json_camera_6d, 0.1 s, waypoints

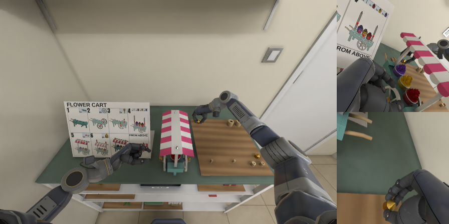R 194 59 757, 0 75 66, -87 -33 37, 12, tips 15 32 125, 24 60 126, 6 58 125, -10 42 56, -22 42 51. L -89 180 487, 97 21 16, -2 66 -75, 14, tips 15 -26 124, 15 -68 126, 7 -44 74, -10 -40 66, -22 -40 59. Base. Head 0 41. Camera 607, 0 -75 -66
{"right": {"position": [0.194, 0.059, 0.757], "rotation": [-0.495, 0.578, -0.649, -0.869, -0.329, 0.370], "gripper": 0.012, "thumb": [0.015, 0.032, 0.125], "index": [0.024, 0.060, 0.126], "middle": [0.006, 0.058, 0.125], "ring": [-0.010, 0.042, 0.056], "little": [-0.022, 0.042, 0.051]}, "left": {"position": [-0.089, 0.180, 0.487], "rotation": [0.260, -0.722, -0.641, -0.019, 0.660, -0.751], "gripper": 0.014, "thumb": [0.015, -0.026, 0.124], "index": [0.015, -0.068, 0.126], "middle": [0.007, -0.044, 0.074], "ring": [-0.010, -0.040, 0.066], "little": [-0.022, -0.040, 0.059]}, "base": [0.000, 0.000, 0.000], "head": [0.000, 0.721]}

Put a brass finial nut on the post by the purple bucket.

{"right": {"position": [0.194, 0.023, 0.718], "rotation": [-0.497, 0.576, -0.649, -0.868, -0.330, 0.371], "gripper": 0.000, "thumb": [0.016, 0.045, 0.121], "index": [0.022, 0.051, 0.123], "middle": [0.006, 0.054, 0.123], "ring": [-0.010, 0.044, 0.056], "little": [-0.021, 0.041, 0.052]}, "left": {"position": [-0.090, 0.179, 0.487], "rotation": [0.266, -0.722, -0.639, -0.017, 0.659, -0.752], "gripper": 0.015, "thumb": [0.015, -0.026, 0.124], "index": [0.015, -0.068, 0.126], "middle": [0.006, -0.044, 0.074], "ring": [-0.010, -0.041, 0.066], "little": [-0.022, -0.040, 0.059]}, "base": [0.000, 0.000, 0.001], "head": [0.003, 0.725]}
